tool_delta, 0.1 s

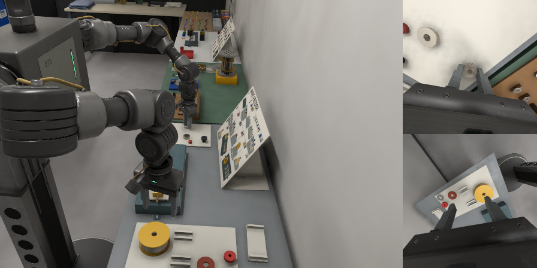R -82 593 563, 0 100 0, -95 0 32, 66. L -38 830 1363, 0 100 0, -49 -1 87, 32. Camera 1705, 2 54 84, 100 -4 0

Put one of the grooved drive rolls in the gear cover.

R500500500500500500500 L500500488500500500495
